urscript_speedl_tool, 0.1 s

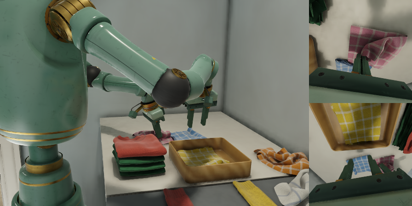R 153 306 961, -4 97 25, -94 5 -34, 43. L 19 389 1068, 26 95 16, -39 -4 92, 2. Base. Camera 1222, 0 24 97, 100 -1 0

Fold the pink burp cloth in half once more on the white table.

speedl(in_tool([0.000, 0.000, 0.000, 0.00, 0.00, 0.00]), a=5) # right
rq_move(156) # right
speedl(in_tool([0.000, 0.000, 0.000, 0.00, 0.00, 0.00]), a=5) # left
rq_move(255) # left
set_base([0.000, 0.000, 0.00])
